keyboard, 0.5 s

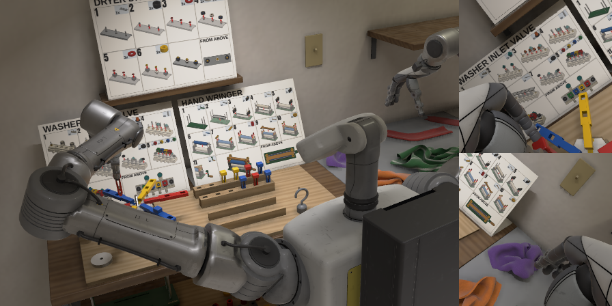R 485 575 1475, 0 100 0, -46 0 89, 104, tips 9 -10 133, 25 112 135, 7 113 135, -11 113 131. L -357 618 1248, 1 100 4, 34 3 -94, 3, tips 16 -38 134, 17 -66 135, 7 -49 68, -11 -47 60. Base. Camera 826, -3 42 91, 100 8 0

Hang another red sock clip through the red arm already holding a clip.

L> a77 f23 s39 i1 l1 x3
